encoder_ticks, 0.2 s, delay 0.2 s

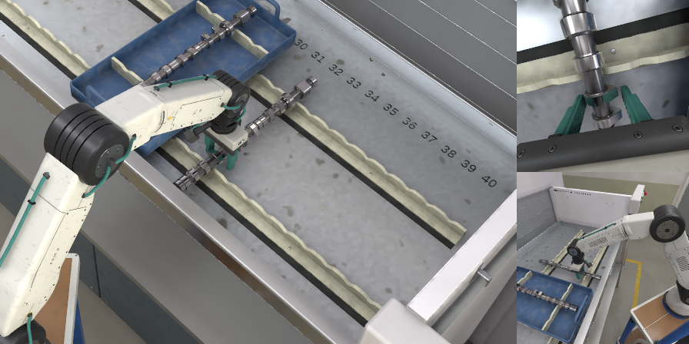R joints -49 32 91 0 58 4, 660 458 21, 0 0 -100, -71 70 0, 56. Camera 563 -724 1632, 9 57 -81, 100 -4 9
1491,2412,3079,2046,2703,2091,56

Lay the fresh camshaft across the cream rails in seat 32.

1491,2395,3067,2046,2733,2090,56
